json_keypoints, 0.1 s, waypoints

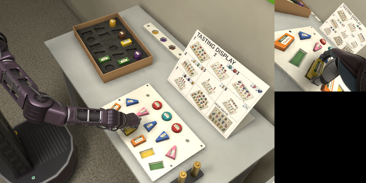R 420 -554 40, 0 1 -100, 100 8 0, 53, tips 13 6 104, 20 72 105, 5 72 105, -8 35 47, -18 35 43. Base. Camera 82 -1121 1119, 34 52 -78, 83 -55 0
{"arm": {"points": [420.0, -554.9, 160.1, 383.8, -556.6, 40.0, 456.5, -550.7, 40.1], "thumb": [12.6, 6.2, 104.5], "index": [20.5, 71.6, 105.1], "middle": [5.5, 71.9, 105.0], "ring": [-8.2, 35.2, 46.9], "little": [-18.3, 34.9, 43.2]}, "base": [0.0, 0.0, 0.000]}

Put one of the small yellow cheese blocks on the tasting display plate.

{"arm": {"points": [419.6, -558.5, 142.2, 390.6, -557.8, 22.0, 449.6, -553.6, 22.4], "thumb": [13.5, 24.7, 102.5], "index": [19.4, 61.9, 104.5], "middle": [5.2, 63.1, 103.4], "ring": [-8.2, 34.9, 47.1], "little": [-17.7, 33.7, 44.4]}, "base": [-0.3, -0.2, 0.001]}
